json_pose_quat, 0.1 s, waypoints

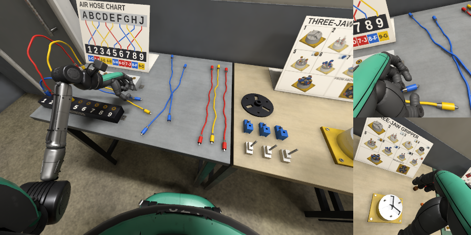R 297 -500 422, 1 0 -100, 86 -51 1, 96, tips 15 -12 123, 21 106 124, 4 106 125, -13 107 122, -28 104 102. L 512 228 74, -2 -48 -88, -100 4 0, 13, tips 18 -27 106, 17 -67 108, 6 -43 74, -10 -40 66, -22 -39 60. Base. Head 5 48. Camera 127 7 473, 57 6 -82, 8 -100 -1
{"right": {"position": [0.297, -0.500, 0.422], "rotation": [0.002, 0.868, 0.497, 0.003], "gripper": 0.096, "thumb": [0.015, -0.012, 0.123], "index": [0.021, 0.106, 0.124], "middle": [0.004, 0.106, 0.125], "ring": [-0.013, 0.107, 0.122], "little": [-0.028, 0.104, 0.102]}, "left": {"position": [0.512, 0.228, 0.074], "rotation": [0.179, 0.671, -0.699, 0.169], "gripper": 0.013, "thumb": [0.018, -0.027, 0.106], "index": [0.017, -0.067, 0.108], "middle": [0.006, -0.043, 0.074], "ring": [-0.010, -0.040, 0.066], "little": [-0.022, -0.039, 0.060]}, "base": [0.000, 0.000, 0.000], "head": [0.083, 0.842]}

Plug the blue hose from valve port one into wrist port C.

{"right": {"position": [0.297, -0.501, 0.423], "rotation": [0.003, 0.865, 0.502, 0.000]}, "left": {"position": [0.512, 0.229, 0.058], "rotation": [0.178, 0.675, -0.696, 0.170], "gripper": 0.014, "thumb": [0.018, -0.026, 0.106], "ring": [-0.010, -0.040, 0.065], "little": [-0.021, -0.039, 0.059]}, "head": [0.083, 0.840]}
